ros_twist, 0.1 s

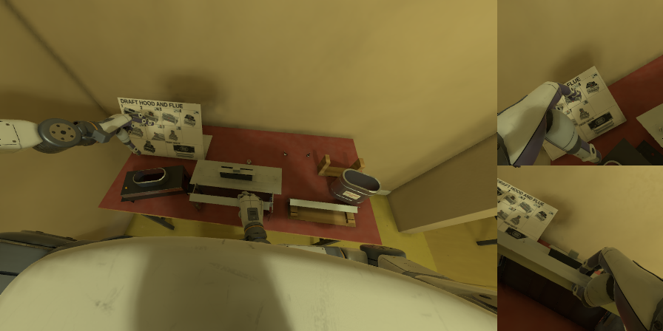R 331 63 176, 48 29 -83, 85 7 52, 0, tips 17 41 123, 22 54 125, 8 51 124, -13 49 122, -26 52 109. L 469 430 331, 24 -19 -95, -97 4 -25, 96, tips 16 12 123, 24 -106 124, 7 -107 125, -10 -40 66, -21 -39 60. Base. Camera 119 9 776, 53 7 -85, 13 -99 0

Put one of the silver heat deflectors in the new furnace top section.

right_twist: {linear: {x: 0.002, y: -0.005, z: -0.016}, angular: {x: -0.09, y: -0.05, z: 0.00}}
right_gripper: {position: 0.000}
right_thumb: {thumb_x: 0.000, thumb_y: 0.000, thumb_z: 0.000}
right_index: {index_x: 0.000, index_y: 0.000, index_z: 0.000}
right_middle: {middle_x: 0.000, middle_y: 0.000, middle_z: 0.000}
right_ring: {ring_x: 0.000, ring_y: 0.000, ring_z: 0.000}
right_little: {little_x: 0.000, little_y: 0.000, little_z: 0.000}
left_twist: {linear: {x: 0.000, y: 0.000, z: 0.000}, angular: {x: 0.00, y: 0.00, z: 0.00}}
left_gripper: {position: 0.096}
left_thumb: {thumb_x: 0.000, thumb_y: 0.000, thumb_z: 0.000}
left_index: {index_x: 0.000, index_y: 0.000, index_z: 0.000}
left_middle: {middle_x: 0.000, middle_y: 0.000, middle_z: 0.000}
left_ring: {ring_x: 0.000, ring_y: 0.000, ring_z: 0.000}
left_little: {little_x: 0.000, little_y: 0.000, little_z: 0.000}
cmd_vel: {linear: {x: 0.000, y: 0.000}, angular: {z: 0.00}}
